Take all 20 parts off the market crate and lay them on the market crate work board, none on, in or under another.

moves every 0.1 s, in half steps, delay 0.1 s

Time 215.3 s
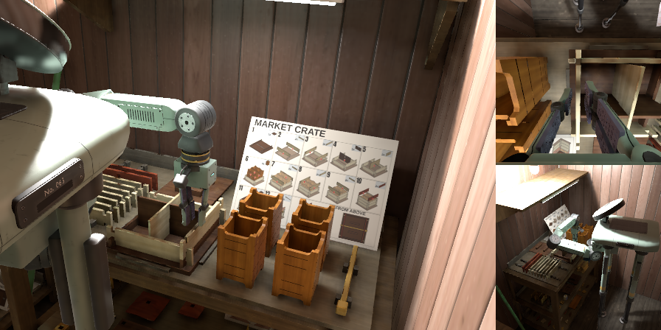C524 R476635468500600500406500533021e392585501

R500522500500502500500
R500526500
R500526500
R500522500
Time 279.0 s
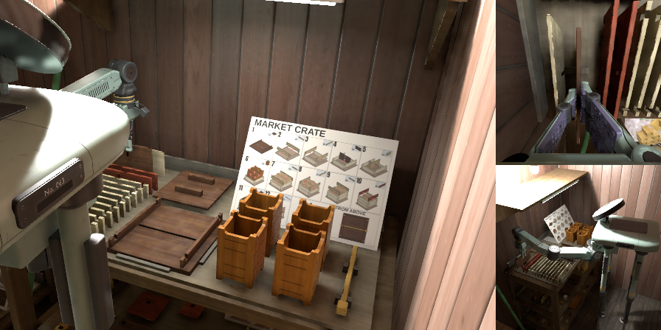C524 R406636579500600500467500406005e372597497

R500508500
R500506500
R500508500
R500508500
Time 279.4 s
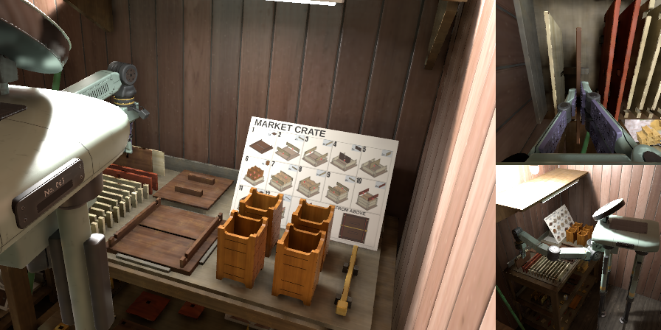C524 R406638578500600500467500406005e372598497

R500506500
R500504498
hold
hold
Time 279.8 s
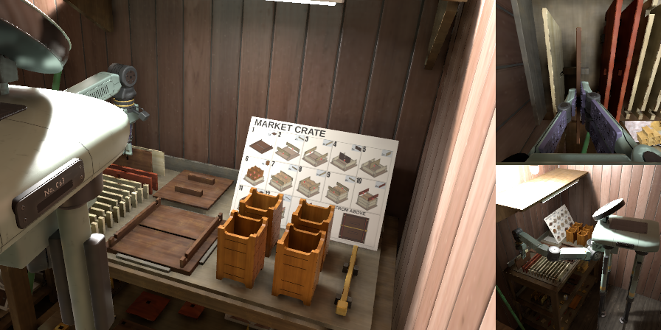C524 R406639578500600500467500406005e371599497

hold
R500500500
R500504500
R500506500
R500508500
R500508500
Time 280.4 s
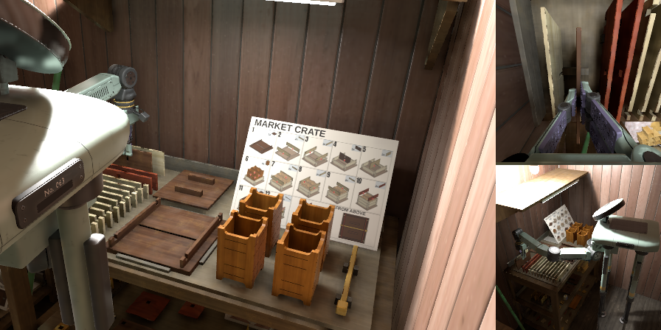C524 R406640578500600500467500406005e371599497

R500508500
hold
hold
R500508500498500500514
R500506500500500500508
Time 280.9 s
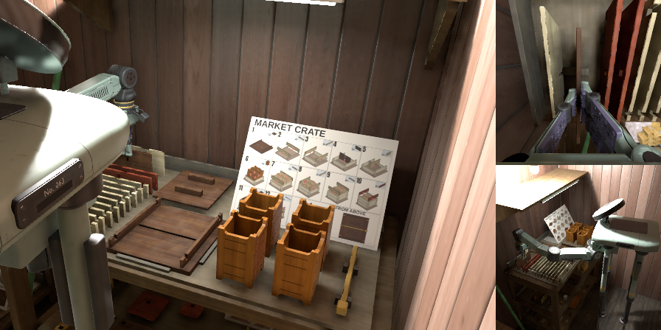C524 R406640578500600500467500406005e370600497

R500502500500500500500
R500494500
hold
hold
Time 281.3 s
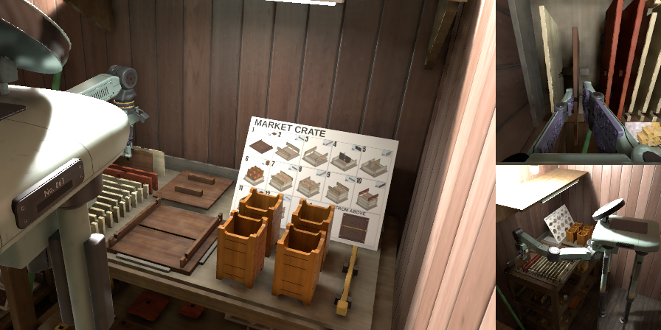C524 R406640578500600500467500406014e371600497

hold
hold
hold
hold
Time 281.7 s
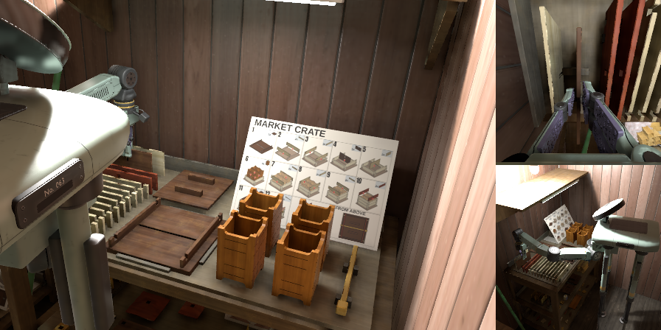C524 R406641578500600500467500406014e371600497

hold
hold
hold
R500498500
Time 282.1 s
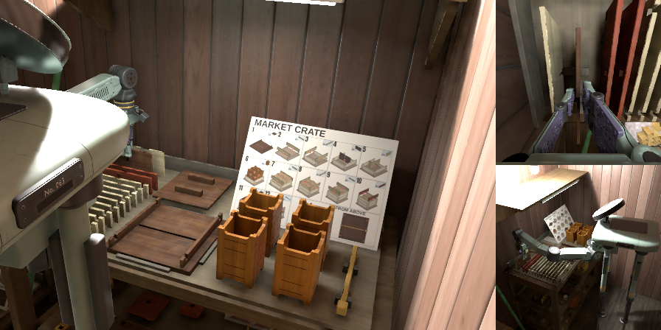C524 R406641578500600500467500406014e371600497

R500492500
R500482500
R500472500500500500504
R500462498
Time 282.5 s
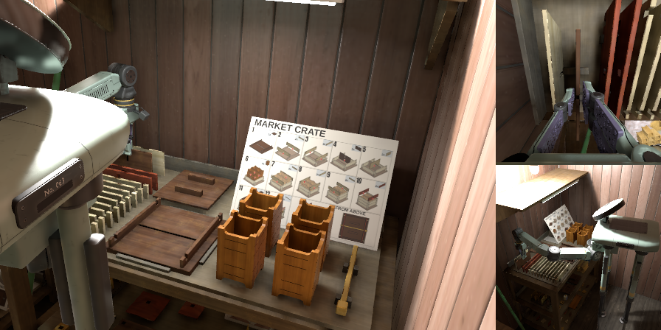C524 R406637578500600500467500406014e372598497

R501454494500500500508
R500450486
R501446476500500500512
R502448462
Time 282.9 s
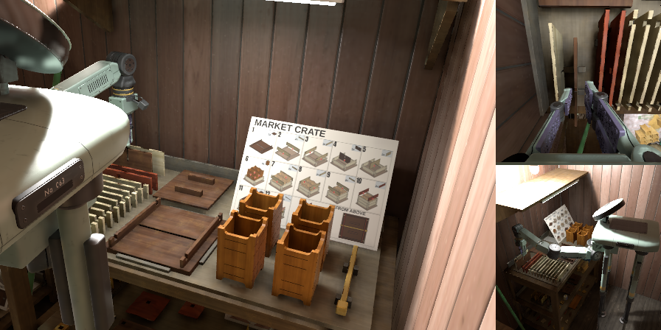C524 R406628576500600500467500406023e373594496

R503452454500502500521
R504456446
R505460442498500500518
R508466436
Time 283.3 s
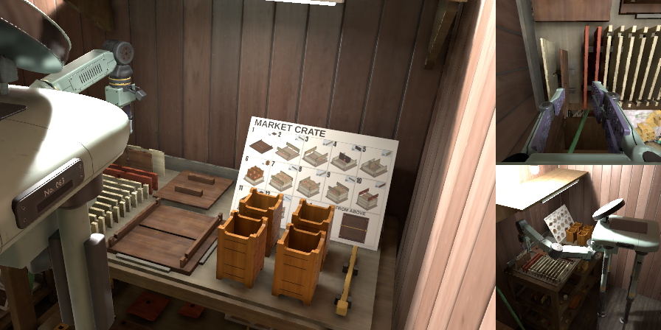C524 R407618566500600501466501406047e368589491

R508472434498500500521
R510478431
R510480429498500500518
R511480427
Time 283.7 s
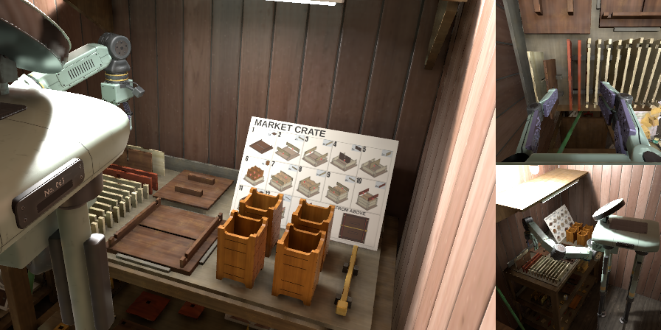C524 R409613552500600500466500406072e361586485

R511480427498500500522
R511480425
R511480425498500500519
R511480425
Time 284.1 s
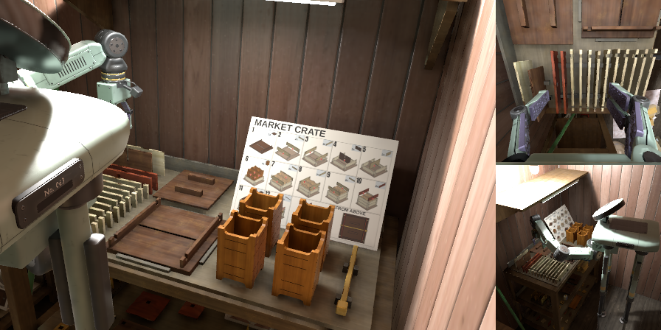C524 R411609537500600501466500406097e354583477

R510482429498500500517
R510482435
R508486447498500500506
R506490462
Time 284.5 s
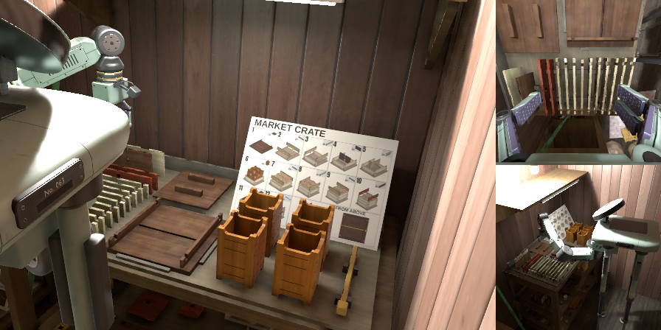C524 R413605523499600501466500406117e350581471

R505494476
R503496488
hold
hold
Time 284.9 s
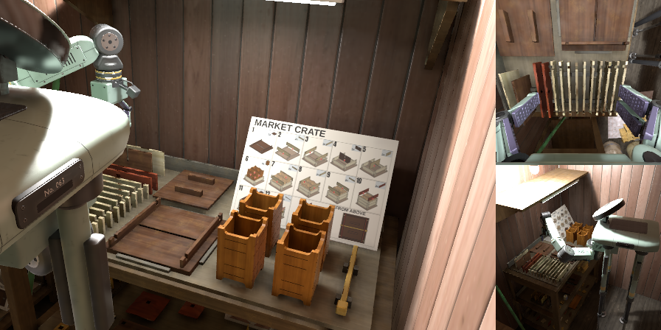C524 R414603518499600500466500406120e349580468

hold
hold
hold
hold
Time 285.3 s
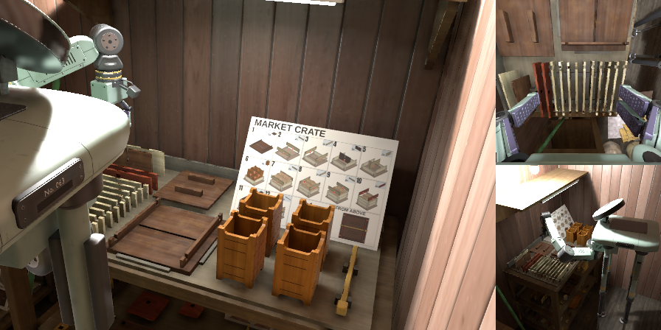C524 R414603518499600500466500406120e349580468

hold
hold
hold
hold
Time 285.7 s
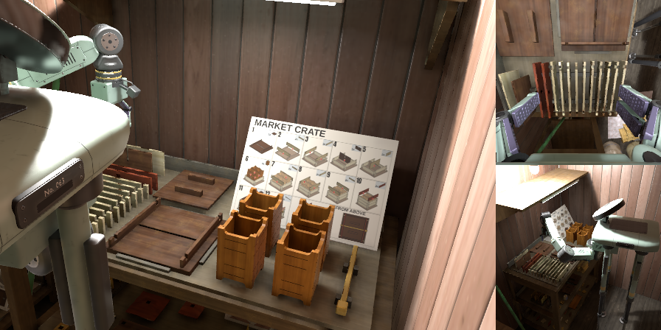C524 R414603518499600500466500406120e349580468

done
